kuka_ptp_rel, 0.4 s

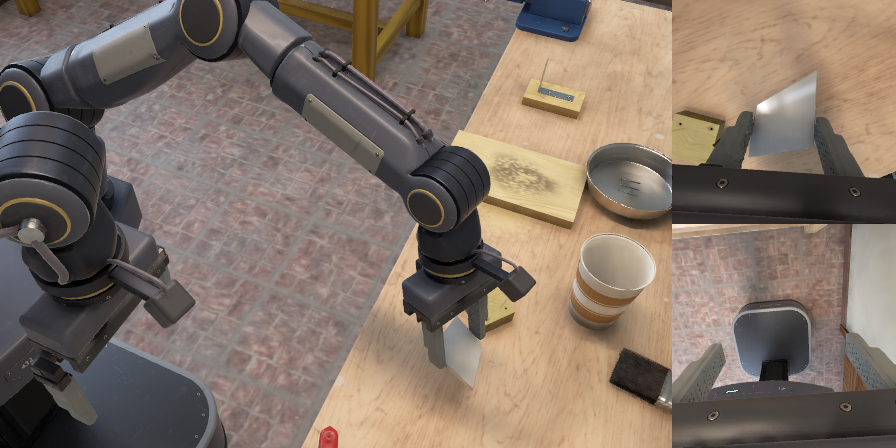R joints -23 20 4 88 -19 82 32, 432 -106 223, 0 0 -100, 0 -100 0, 110. L joints -4 58 7 50 -23 62 -14, 692 135 66, 23 -12 -97, -47 -88 0, 56. Torso joints 505. Camera 733 -302 750, -28 60 -75, 91 42 0

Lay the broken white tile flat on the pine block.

L: PTP_REL {A1 1.02, A2 -0.56, A3 0.22, A4 -0.93, A5 0.31, A6 1.15, A7 -1.48}
L: GRIP(40.3)
